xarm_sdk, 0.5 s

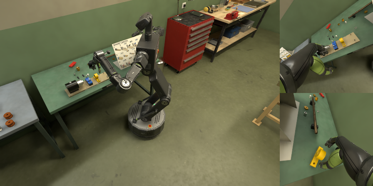R 303 -634 945, 1 0 -100, 95 32 1, 69, tips 15 5 125, 23 88 126, 6 89 125, -10 41 66, -22 39 59. L 399 320 1156, 0 0 -100, -87 49 0, 56, tips 15 -11 124, 23 -82 125, 6 -83 125, -10 -40 66, -22 -39 60. Base. Camera -190 1314 1980, 15 -69 -71, -98 -21 0
right.set_servo_cartesian([303.2, -633.6, 945.1, 179.6, -0.1, 108.6])
right.set_gripper_position(610)
right.move_thumb(15.3, 4.6, 124.7)
right.move_index(23.4, 88.2, 125.8)
right.move_middle(6.2, 88.9, 125.2)
right.move_ring(-9.7, 40.6, 66.3)
right.move_little(-21.6, 39.1, 59.4)
left.set_servo_cartesian([398.5, 320.3, 1156.4, -180.0, 0.1, -119.5])
left.set_gripper_position(499)
left.move_thumb(14.8, -11.2, 124.3)
left.move_index(23.5, -82.4, 125.5)
left.move_middle(5.9, -82.6, 125.1)
left.move_ring(-9.8, -40.4, 65.9)
left.move_little(-21.5, -38.7, 59.6)
base.move(0.0, 0.0, 0.0)

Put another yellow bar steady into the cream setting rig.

right.set_servo_cartesian([301.6, -637.5, 941.9, 179.8, 0.2, 108.2])
right.set_gripper_position(613)
right.move_thumb(15.4, 4.4, 124.7)
right.move_index(23.6, 88.0, 125.8)
right.move_middle(6.1, 89.1, 125.3)
right.move_ring(-9.7, 40.6, 66.5)
right.move_little(-20.6, 39.1, 59.4)
left.set_servo_cartesian([398.7, 320.6, 1156.4, -180.0, 0.1, -119.5])
left.set_gripper_position(501)
left.move_thumb(14.8, -10.7, 124.3)
left.move_index(23.5, -82.6, 125.5)
left.move_middle(5.8, -82.8, 125.1)
left.move_ring(-9.8, -40.4, 66.0)
left.move_little(-21.3, -38.8, 59.7)
base.move(-0.2, -0.1, 0.0)
